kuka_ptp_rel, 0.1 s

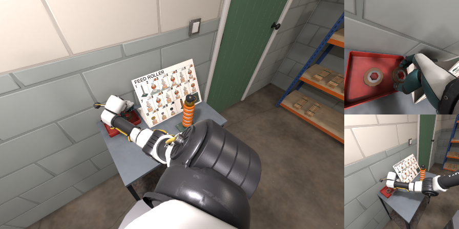R joints 26 21 59 -14 -67 62, 519 -506 71, 0 0 -100, 42 -91 0, 49, tips 15 14 124, 25 77 125, 7 79 125, -10 42 56, -22 42 51. Torso joints 430. Base. Head -66 48. Camera 26 -77 751, 27 -60 -75, -91 -41 0

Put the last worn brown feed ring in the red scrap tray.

PTP_REL {A1 1.09, A2 -0.07, A3 -1.78, A4 -0.24, A5 0.81, A6 -0.09}
GRIP(34.5)
